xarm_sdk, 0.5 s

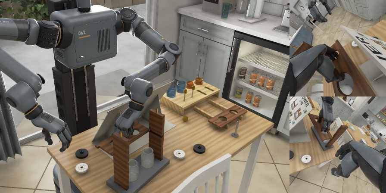R 441 -377 242, 0 0 -100, 78 62 0, 41, tips 17 18 124, 26 75 125, 6 76 125, -15 76 121. L 497 -110 167, 3 7 -100, -11 99 6, 52, tips 16 -12 123, 27 -81 124, 6 -81 125, -14 -43 56. Base. Camera 1259 -703 937, -64 58 -51, 66 75 3
right.set_servo_cartesian([440.8, -377.1, 241.7, -179.8, 0.1, 128.5])
right.set_gripper_position(366)
right.move_thumb(17.0, 17.7, 123.7)
right.move_index(26.1, 75.4, 124.6)
right.move_middle(5.6, 75.7, 124.8)
right.move_ring(-15.2, 76.0, 120.9)
left.set_servo_cartesian([496.7, -109.6, 167.0, 176.4, 2.4, -173.7])
left.set_gripper_position(463)
left.move_thumb(16.5, -12.3, 123.5)
left.move_index(26.7, -80.9, 124.5)
left.move_middle(5.6, -81.3, 124.7)
left.move_ring(-13.6, -43.0, 56.2)
base.move(0.0, 0.0, 0.0)

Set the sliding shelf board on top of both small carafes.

right.set_servo_cartesian([440.7, -377.1, 241.8, -179.8, 0.1, 128.5])
right.set_gripper_position(370)
right.move_thumb(17.1, 17.6, 123.5)
right.move_index(25.9, 75.3, 124.6)
right.move_ring(-15.1, 76.2, 120.9)
left.set_servo_cartesian([503.4, -107.9, 167.5, 176.4, 2.5, -175.7])
left.set_gripper_position(334)
left.move_thumb(18.1, -34.3, 120.4)
left.move_index(25.8, -70.0, 123.4)
left.move_middle(5.6, -69.5, 122.4)
left.move_ring(-13.5, -43.1, 56.3)
